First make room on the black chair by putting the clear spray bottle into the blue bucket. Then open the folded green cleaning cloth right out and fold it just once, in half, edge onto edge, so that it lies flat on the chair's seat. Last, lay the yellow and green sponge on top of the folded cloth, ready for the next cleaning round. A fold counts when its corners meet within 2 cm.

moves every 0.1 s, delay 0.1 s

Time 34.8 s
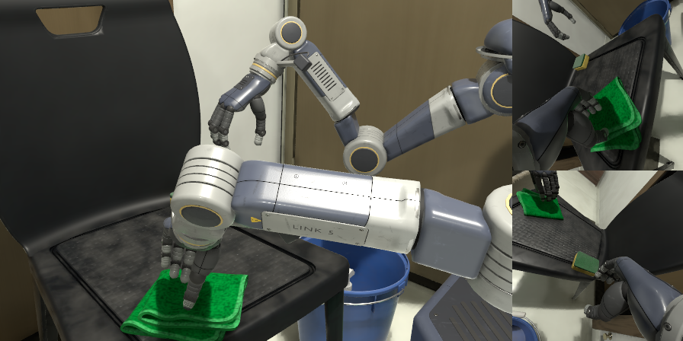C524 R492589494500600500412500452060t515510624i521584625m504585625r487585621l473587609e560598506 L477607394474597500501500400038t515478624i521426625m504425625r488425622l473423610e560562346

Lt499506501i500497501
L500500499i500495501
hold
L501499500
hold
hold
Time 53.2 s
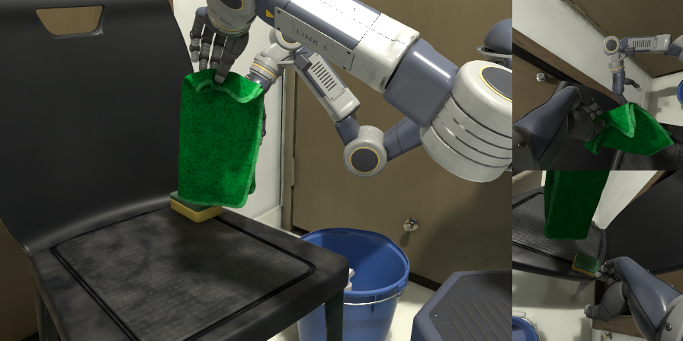C524 R492589494500600500412500452060t515510624i521584625m504585625r487585621l473587609e560598506 L485544447473590535500536407004t515461623i521442625m505442625r487448622l472445609e554539367

hold
hold
hold
hold
hold
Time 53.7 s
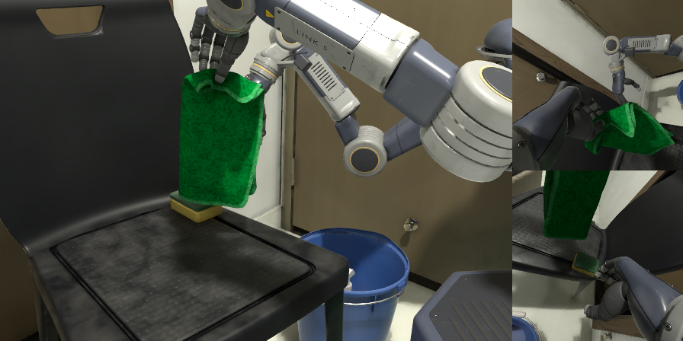C524 R492589494500600500412500452060t515510624i521584625m504585625r487585621l473587609e560598506 L485544447473590535500536407004t515461623i521442625m505442625r487448622l472445609e554539367

hold
hold
hold
hold
hold
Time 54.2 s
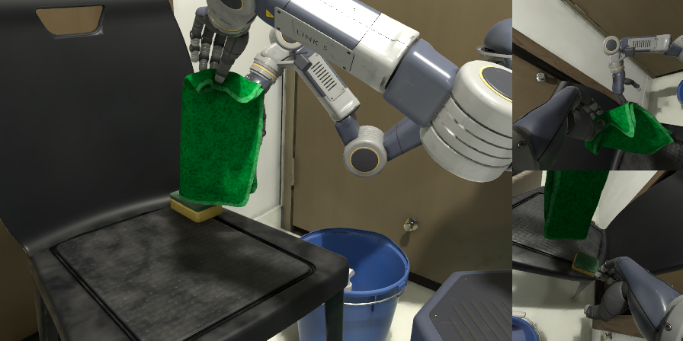C524 R492589494500600500412500452060t515510624i521584625m504585625r487585621l473587609e560598506 L485544447473590535500536407004t515461623i521442625m505442625r487448622l472445609e554539367

hold
hold
hold
hold
hold
hold
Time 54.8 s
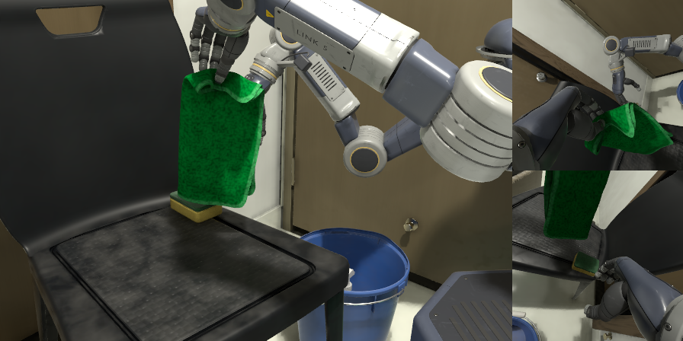C524 R492589494500600500412500452060t515510624i521584625m504585625r487585621l473587609e560598506 L485544447473590535500536407004t515461623i521442625m505442625r487448622l472445609e554539367

hold
hold
hold
hold
hold
hold
